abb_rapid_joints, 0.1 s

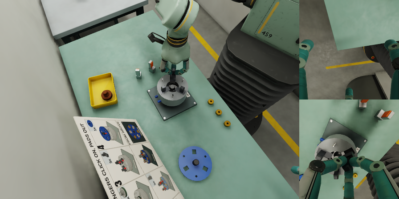R joints 112 48 -98 118 -109 110 54, 419 -216 152, 0 0 -100, -94 34 0, 7, tips 0 -14 146, 8 5 145, -11 6 146. L joints 121 49 -105 95 -111 120 -87, 487 304 217, 0 0 -100, 0 -100 0, 142, tips 0 82 147, 71 -41 147, -71 -41 147. Torso joints 278. Base. Camera 731 3 689, -28 -34 -90, -68 73 -6
T_ROB_R: MoveAbsJ [112.1,47.6,-98.2,118.1,-108.6,109.9,54.1], vmax, fine, tool0;
T_ROB_R: g_MoveTo 7.5;
T_ROB_R: Set_thumb [0.0,-13.5,145.8];
T_ROB_R: Set_index [7.9,4.5,144.7];
T_ROB_R: Set_middle [-11.3,5.7,145.6];
T_ROB_L: MoveAbsJ [121.1,49.5,-104.8,95.2,-110.6,120.2,-86.5], vmax, fine, tool0;
T_ROB_L: g_MoveTo 142.1;
T_ROB_L: Set_thumb [0.0,82.0,146.6];
T_ROB_L: Set_index [71.1,-41.0,146.5];
T_ROB_L: Set_middle [-71.1,-41.0,146.5];
Set_torso [277.8];
Set_base [0.0,0.0,0.0];

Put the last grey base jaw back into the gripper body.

T_ROB_R: MoveAbsJ [111.8,48.2,-97.9,119.2,-109.1,109.0,54.4], vmax, fine, tool0;
T_ROB_R: g_MoveTo 0.0;
T_ROB_R: Set_thumb [-1.0,-0.6,139.0];
T_ROB_R: Set_index [2.8,1.5,141.7];
T_ROB_R: Set_middle [0.8,-7.6,136.1];
Set_base [0.1,0.0,0.0];
